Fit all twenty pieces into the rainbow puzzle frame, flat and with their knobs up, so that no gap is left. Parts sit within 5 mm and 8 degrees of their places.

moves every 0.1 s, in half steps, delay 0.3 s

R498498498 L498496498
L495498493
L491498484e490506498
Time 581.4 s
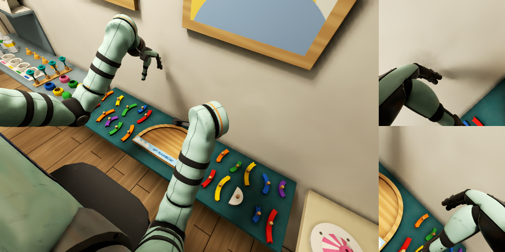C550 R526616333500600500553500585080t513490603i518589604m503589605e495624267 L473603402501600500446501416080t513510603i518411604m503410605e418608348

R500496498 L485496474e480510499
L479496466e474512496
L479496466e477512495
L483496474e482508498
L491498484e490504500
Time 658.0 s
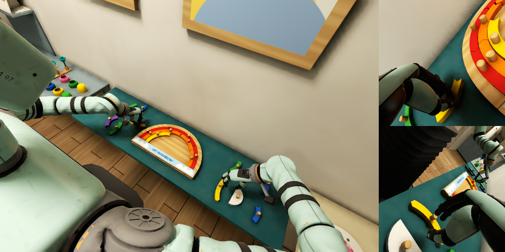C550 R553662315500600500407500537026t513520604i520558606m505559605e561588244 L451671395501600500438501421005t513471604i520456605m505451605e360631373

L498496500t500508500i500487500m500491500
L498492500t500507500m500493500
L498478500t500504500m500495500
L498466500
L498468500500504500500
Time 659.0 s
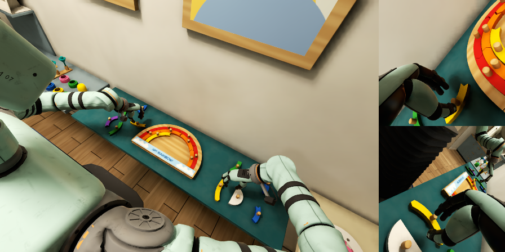C550 R553662315500600500407500537026t513520604i520558606m505559605e561588244 L451665395501600500437501423025t513480604i520441605m505442605e360627376

L496500499500580500500
L498498500498588500500
L500496500498588498500
L500496500498588498500e527488518
R498498500e502496509 L500498500498582500500
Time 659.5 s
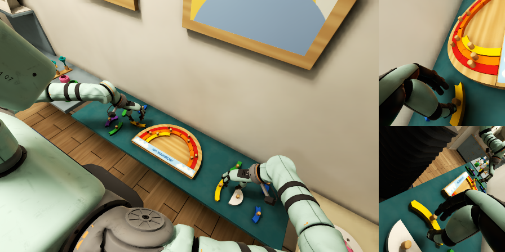C550 R553662315500600500407500537026t513520604i520558606m505559605e561588244 L450664394500600500406500467025t513480604i520441605m505442605e355618379

L500500498498574500500
L498508498498558500500
L498514498500542500500
L498508498500522500500
L497500497500506500500
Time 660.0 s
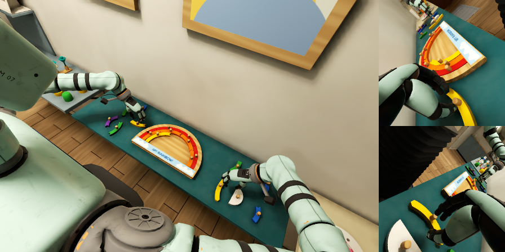C550 R553662315500600500407500537026t513520604i520558606m505559605e561587244 L449665395500600499410501544025t513480604i520441605m505442605e361614384

hold
L498498500
Lt500497500i500503500m500503500
L498506500500494500500t500495500i500505500m500505500
L496514501500488500500t500495500i500505500m500505500
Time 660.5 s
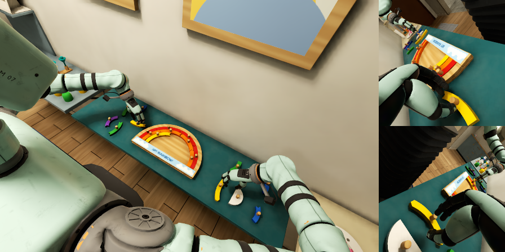C550 R553662315500600500407500537026t513520604i520558606m505559605e561587244 L449667394501600499421501561025t513480604i520441605m505442605e365615385

L496516501t500496500i500505500m500505500
L497512497t500496500i500505500m500505500
L498508498t500496500i500505500m500505500
Lt500496500i500505500m500505500
Lt500496500i500506500m500505500
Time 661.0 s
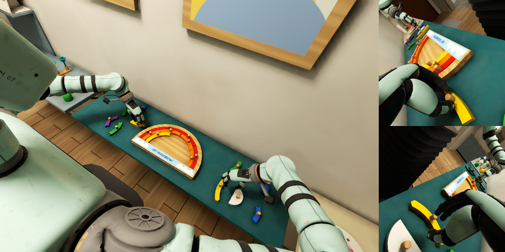C550 R553662315500600500407500537026t513520604i520558606m505559605e561587244 L449670395500600499418501557014t513474604i520448605m505448605e365617384

Lt500501500i500506500m500503500
Lt500496499i499502499m500501499
L498494500t501491497i498502498m500503498
L498480500t501490497
L501466496500496500500t501490497i499504498m500504498
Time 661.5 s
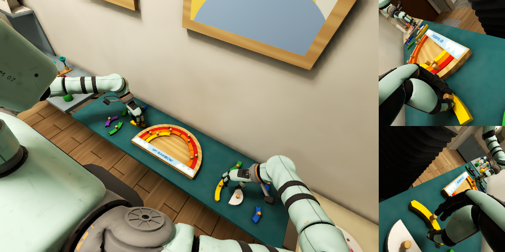C550 R553662315500600500407500537026t513520604i520558606m505559605e561587244 L449671395500600499418501557006t513472605i521454606m505453606e365617384

L517456488500486500500
L536450475500472500500t501492498m500505498
L556454460500452500500
L575462443500438500500
L586476429500428500500e556516507
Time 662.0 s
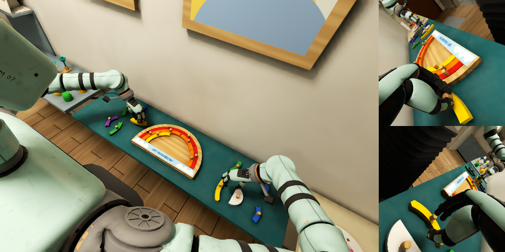C550 R553662315500600500407500537026t513520604i520558606m505559605e561587244 L451665394500600499415501553004t513470604i520453605m505453605e364614385

L594490423500422500500e585540497
L600494422500418498500e614554485
L602492423503416497500
L601496425502414498500
L600498429502416498500
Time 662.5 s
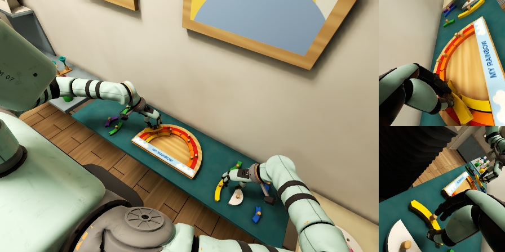C550 R553662315500600500407500537026t513520604i520558606m505559605e561587244 L475657376499600499401499487004t513470605i520453605m506453605e377616387

L591502435502424498500
L579508440504432499500
L561512450504446499500
L541514462502462498500
L519508480502480500500
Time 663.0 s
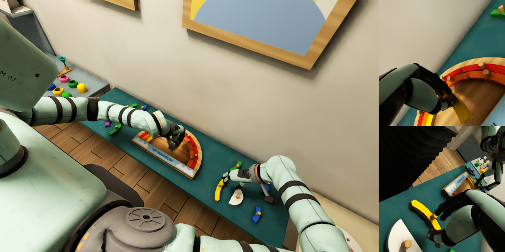C550 R553663315500600500407500537026t513520604i520558606m505559605e561587244 L503658358501600499438499422004t513470605i520453605m506453605e416628372

hold
hold
hold
hold
Lt499491497i499504499
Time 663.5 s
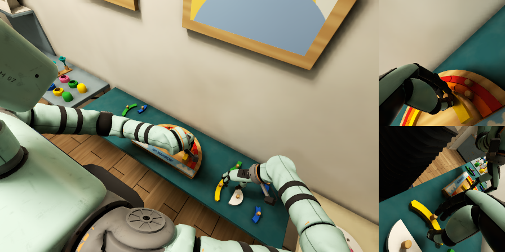C550 R553662315500600500407500537026t513520604i520558606m505559605e561587245 L511660352501600501459501409004t513470605i520453605m506453605e432631357

L496498499
L494498501
hold
hold
hold
L502508500504498501500e510488500
